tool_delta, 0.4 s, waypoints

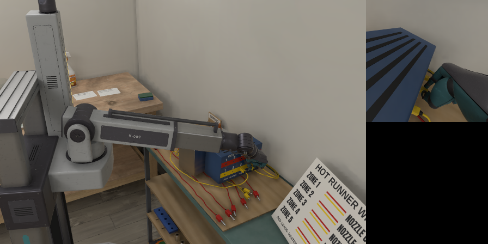R 324 968 1344, -12 97 20, 87 0 49, 0, tips 15 41 121, 16 62 122, 7 32 70, -8 29 64, -17 31 56. Base. Camera 1884, 1 48 88, 100 -1 0

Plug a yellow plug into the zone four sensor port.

R507496503500500500501t508539474i509457477m500500500r500500499l500500501 B500500500
